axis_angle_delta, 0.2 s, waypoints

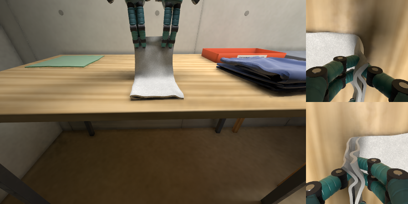R 608 -45 120, -4 6 -100, -100 -5 4, 0, tips 0 -11 146, 12 4 146, -12 4 147. L 603 42 121, -4 -7 -100, 100 5 -5, 0, tips 0 11 146, 12 -5 147, -12 -6 148. Base. Head 0 32. Camera 188 0 154, 85 0 -53, 0 -100 0

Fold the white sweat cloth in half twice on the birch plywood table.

right position: 0.2 0.0 -0.1; rotation: 0.27 -0.82 0.50 0.9; thumb: 0.0 3.2 -2.0; index: 0.0 -2.3 -1.3; middle: 0.0 -2.5 -1.4
left position: 0.0 0.0 0.0; rotation: 0.15 -0.98 0.13 0.5; thumb: 0.0 -3.3 -2.1; index: 0.0 2.4 -1.4; middle: 0.0 2.8 -1.6
base: 0.0 0.0 0.0
